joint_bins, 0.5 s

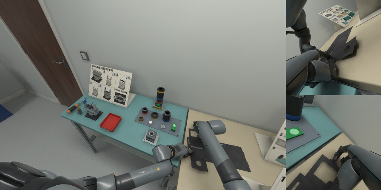R joints 22 16 -22 71 15 -56 16, 636 -203 14, -11 -1 -99, 99 13 -11, 34, tips 17 13 110, 27 84 113, 6 44 75, -13 40 67. L joints 6 8 -53 82 1 -23 10, 463 -119 -12, 21 -24 -95, -62 72 -32, 0, tips 35 -77 95, 30 -112 120, 6 -40 65, -13 -37 59. Torso joints 817. Base. Camera 129 27 730, 71 24 -66, 32 -95 0

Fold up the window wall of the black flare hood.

114 134 133 169 126 102 130 85 128 128 128 128 126 127 128 128 128 128 128 128 128 128 128 128 128 128 128 0 128 128 128 128 129 129 128 128 128 128 128 128 128 128 128 128
